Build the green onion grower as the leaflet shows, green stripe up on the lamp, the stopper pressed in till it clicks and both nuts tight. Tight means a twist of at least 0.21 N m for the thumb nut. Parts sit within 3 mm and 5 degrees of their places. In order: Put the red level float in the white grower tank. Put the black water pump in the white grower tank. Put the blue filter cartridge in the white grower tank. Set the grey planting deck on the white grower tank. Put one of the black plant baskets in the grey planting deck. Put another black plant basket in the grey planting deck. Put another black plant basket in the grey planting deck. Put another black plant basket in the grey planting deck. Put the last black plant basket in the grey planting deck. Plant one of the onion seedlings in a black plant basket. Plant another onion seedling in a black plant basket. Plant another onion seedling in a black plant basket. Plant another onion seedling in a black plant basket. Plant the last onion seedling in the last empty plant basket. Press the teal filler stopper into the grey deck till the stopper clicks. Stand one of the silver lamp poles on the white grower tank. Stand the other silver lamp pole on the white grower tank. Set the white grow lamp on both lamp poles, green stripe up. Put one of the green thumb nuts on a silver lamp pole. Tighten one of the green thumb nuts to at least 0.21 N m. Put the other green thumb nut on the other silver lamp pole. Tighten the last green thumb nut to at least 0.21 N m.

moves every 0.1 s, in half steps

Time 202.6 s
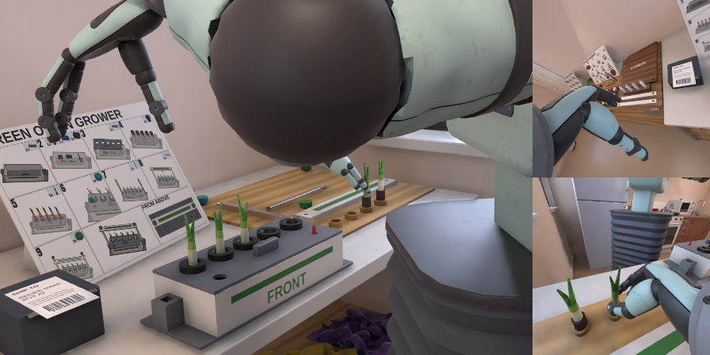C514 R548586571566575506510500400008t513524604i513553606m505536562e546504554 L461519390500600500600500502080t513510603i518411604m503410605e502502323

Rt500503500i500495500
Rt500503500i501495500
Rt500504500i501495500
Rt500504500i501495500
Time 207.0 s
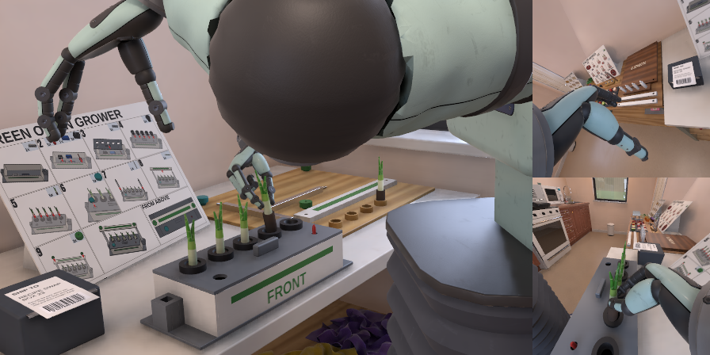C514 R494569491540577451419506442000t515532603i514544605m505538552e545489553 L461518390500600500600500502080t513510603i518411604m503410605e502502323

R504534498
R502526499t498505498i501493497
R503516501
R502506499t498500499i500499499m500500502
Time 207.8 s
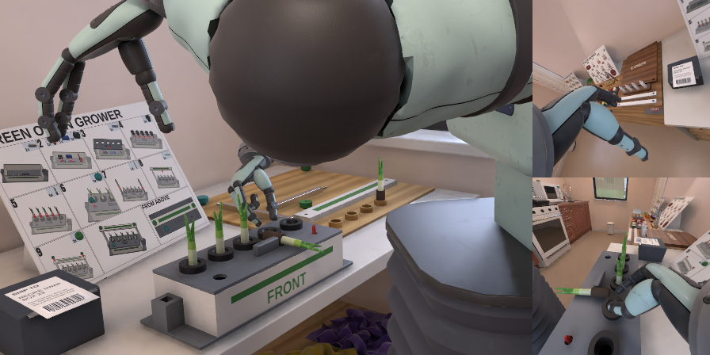C514 R494575491540577451419505442011t513522604i513556606m506536559e543493553 L461519390500600500600500502080t513510603i518411604m503410605e502502323

Rm500500502
R504498498
hold
Rm500500502
R500494500
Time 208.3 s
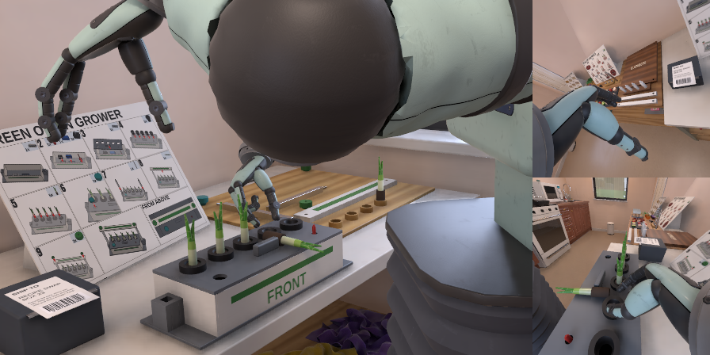C514 R494575491540577451419505442015t513520605i513559606m506536561e543494553 L461519390500600500600500502080t513510603i518411604m503410605e502502323

R496486506
R492476512
R489470516
R488468516
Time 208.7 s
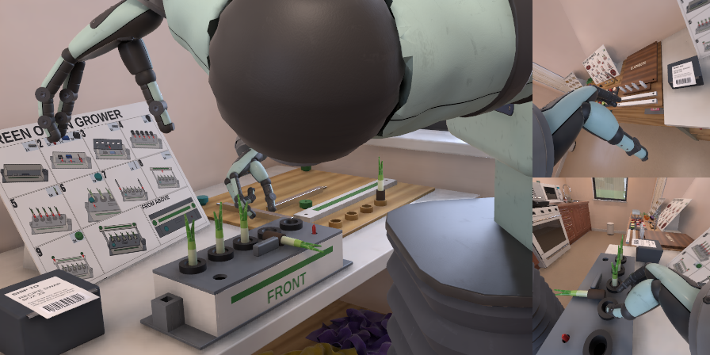C514 R492571494540578451419505442015t513520605i513559606m506536562e544491553 L461519390500600500600500502080t513510603i518411604m503410605e502502323

R492474512
R498482505
R501490502
R502494499
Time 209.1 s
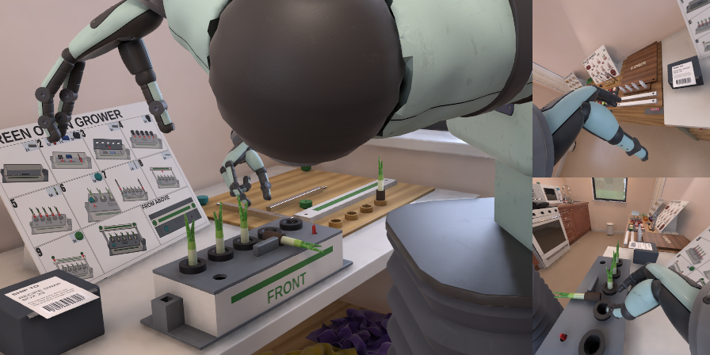C514 R491567496540577451419505442015t513520605i513559606m506536562e545489553 L461519390500600500600500502080t513510603i518411604m503410605e502502323

hold
hold
hold
B495495505
B487487515
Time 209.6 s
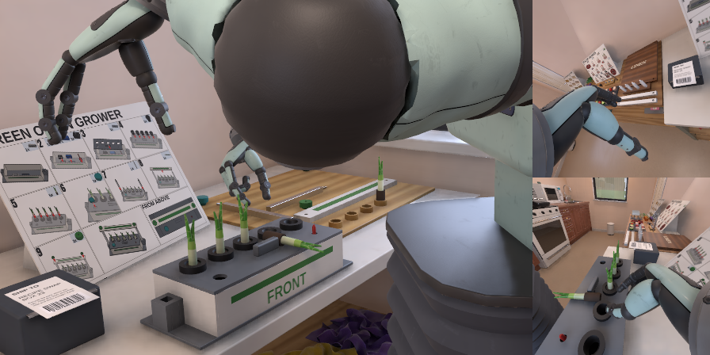C514 R490567496541577452419506441015t513520605i513559606m506536562e545489554 L462519389500600500600500503080t513510603i518411604m503410605e504502323

B479478525
B472470533
B466462540
B462458545
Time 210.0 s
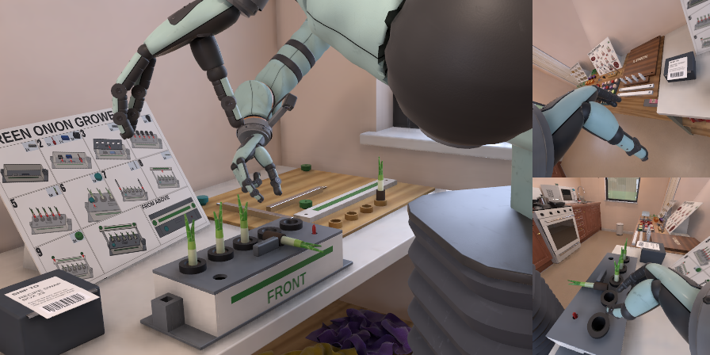C514 R497567502545578456426505433015t513520605i513559606m506536562e544489564 L480518392500600500599500514080t513510603i518411604m503410605e525502330

B459455549
B458454550
B460455548
B463459544
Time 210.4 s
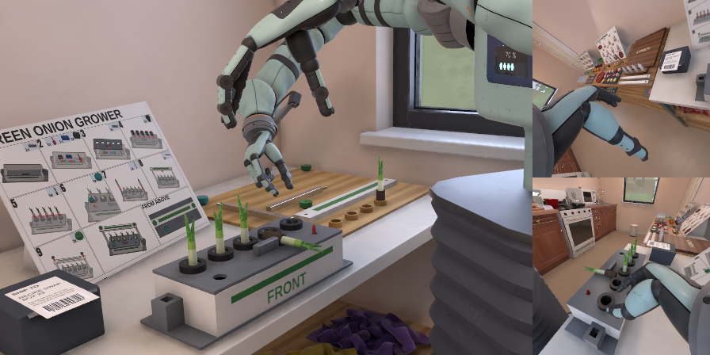C514 R502567511552577463437505422015t513520605i513559606m506536562e539489578 L502518400500600500596500529080t513510603i518411604m503410605e556502345

B468465539
B474472531
B481480522
B490489512
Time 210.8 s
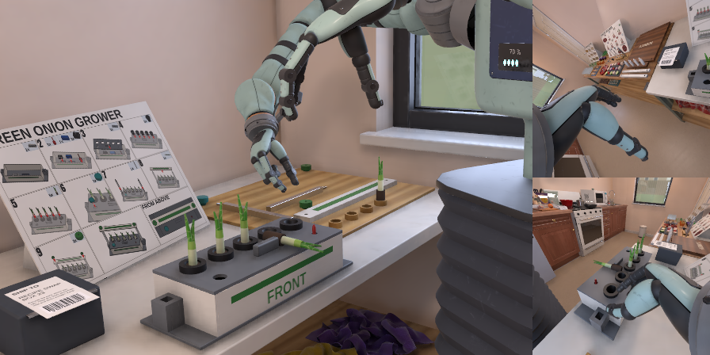C514 R505567516555577468444505417015t513520605i513559606m506536562e535489587 L514518406500600500593501537080t513510603i518411604m503410605e575502356

hold
hold
hold
hold
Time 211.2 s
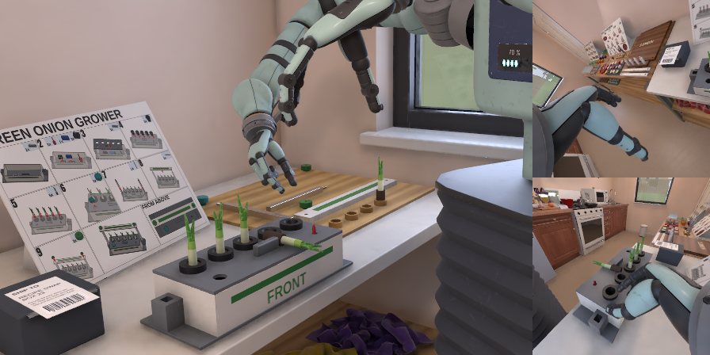C514 R504567515555577468444506417015t513520605i513559606m506536562e535489588 L513519404500600500593500537080t513510603i518411604m503410605e576502357

hold
hold
hold
hold
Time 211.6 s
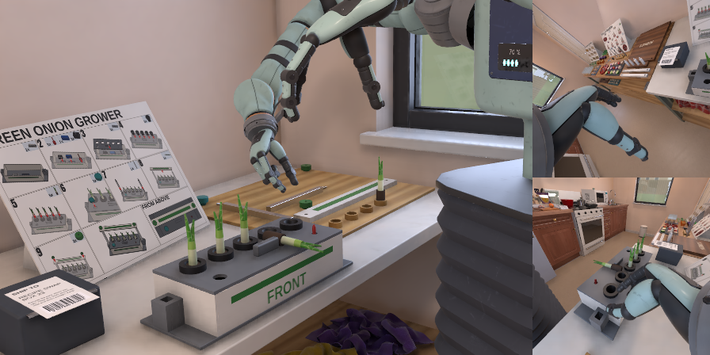C514 R504567516555577468444505417015t513520605i513559606m506536562e535489588 L514518406500600500593500537080t513510603i518411604m503410605e576502357

hold
hold
R516498517500492500500
R530500537498484501500
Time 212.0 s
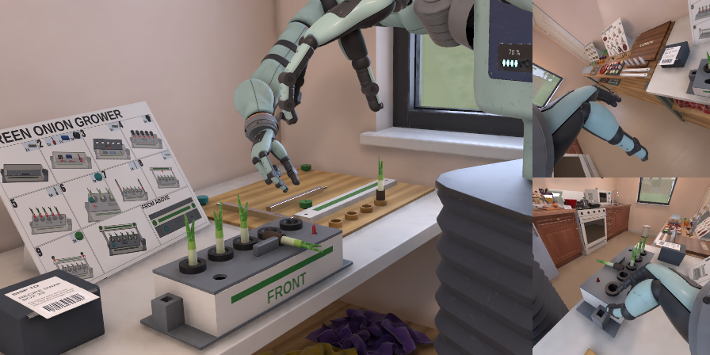C514 R506567518556577470448505415015t513520605i513559606m506536562e535489588 L513519405500600500593500537080t513510603i518411604m503410605e576502357

R541502554498478501500
R550504568497472499500
R553506575497468499500
R556504576499466498500
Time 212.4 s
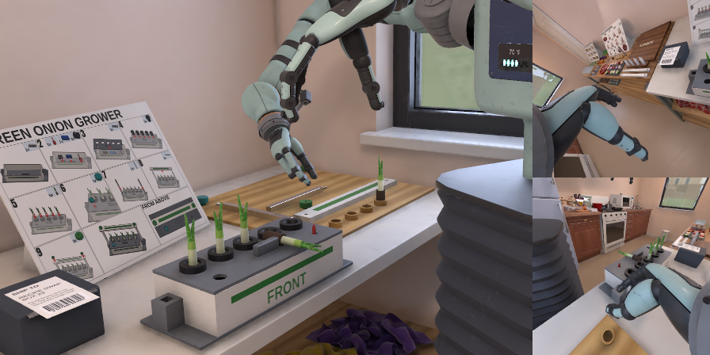C514 R517569534561577481467503406015t513520605i513559606m506536562e540486591 L514518405500600500593500537080t513510603i518411604m503410605e576502357

R558502577499466498500
R561502578499466498500
R561504578499464498500
R561506578499464498500
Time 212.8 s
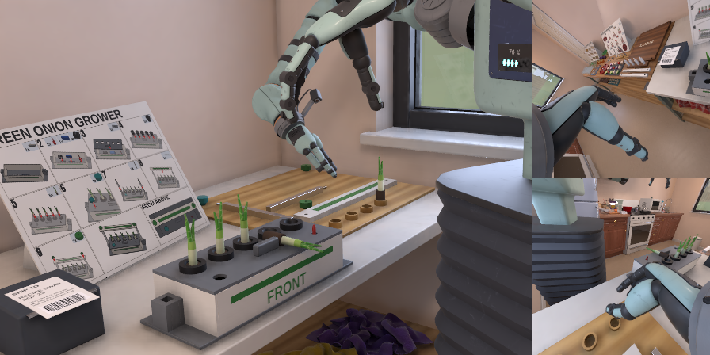C514 R530570552564577496492502400015t513520605i513559606m506536562e544483593 L514519405500600500593500537080t513510603i518411604m503410605e576502357

R561506578498466496500
R560506576498466496500
R560508576499464498500
R559510574501464497500
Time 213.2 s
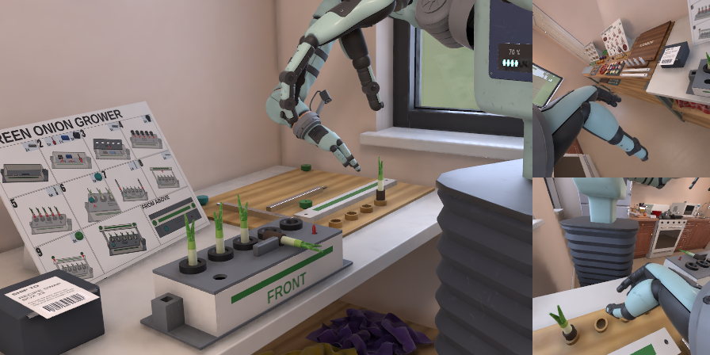C514 R543572570564576511518500402015t513520605i513559606m506536562e547482594 L514518405500600500593500537080t513510603i518411604m503410605e576502357

R553512564501468497500
R541516554499472498500
R526518534499480498500
R513518514502488499500
